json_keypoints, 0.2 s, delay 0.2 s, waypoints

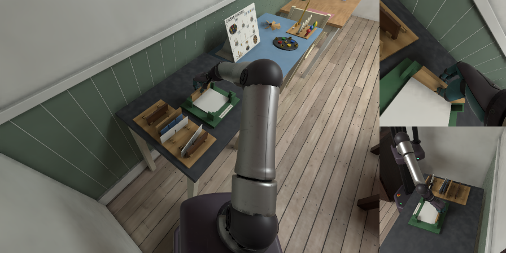R 747 65 74, 14 -2 -99, 65 75 8, 7, tips 15 34 124, 24 56 125, 7 55 125, -10 43 56, -22 42 51. Camera 17 151 731, 58 -2 -81, -4 -100 0
{"arm": {"points": [729.4, 67.1, 193.2, 737.9, 54.9, 73.3, 755.4, 75.1, 75.5], "thumb": [15.0, 33.8, 124.1], "index": [23.9, 55.9, 124.9], "middle": [6.8, 55.5, 125.5], "ring": [-9.9, 43.2, 55.7], "little": [-21.9, 42.1, 50.7]}}

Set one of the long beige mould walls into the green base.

{"arm": {"points": [729.1, 67.5, 185.4, 740.0, 57.9, 65.9, 753.0, 72.9, 67.5], "thumb": [15.0, 41.9, 121.1], "index": [23.2, 53.0, 124.0], "middle": [5.8, 50.5, 122.5], "ring": [-10.0, 43.5, 55.6], "little": [-21.6, 42.1, 50.6]}}
